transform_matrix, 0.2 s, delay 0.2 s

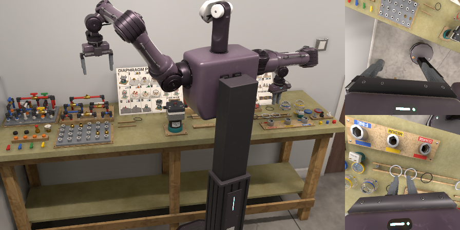R 313 -606 114, 0 1 -100, -4 100 1, 21. L 314 464 497, 0 0 -100, 0 -100 0, 110. Base. Camera -1135 756 1064, 80 -36 -49, -41 -91 0
right matrix: -0.999 -0.035 -0.002 0.313 -0.035 0.999 0.005 -0.606 0.002 0.005 -1.000 0.114; gripper: 0.021
left matrix: 1.000 0.000 -0.002 0.314 0.000 -1.000 -0.001 0.464 -0.002 0.001 -1.000 0.497; gripper: 0.110
base: 0.000 0.000 0.000

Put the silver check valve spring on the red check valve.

right matrix: -0.976 0.220 0.002 0.298 0.220 0.976 0.004 -0.699 -0.001 0.004 -1.000 0.095
